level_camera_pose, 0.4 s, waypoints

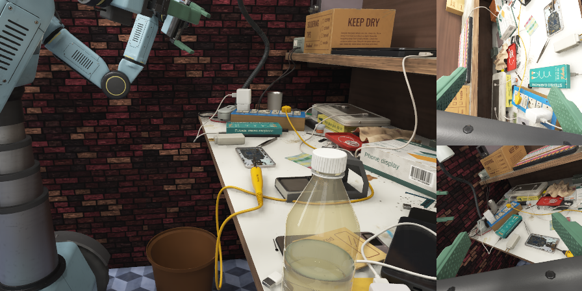R -84 -64 600, 62 18 76, 72 25 -65, 110. L -64 -45 1077, 72 46 -51, -44 88 17, 110. Camera 1027, 0 29 96, 100 0 0
R479484400562518576572525435110 L484489519572546449456588517110

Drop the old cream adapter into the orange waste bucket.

L489494509570556456491568572110
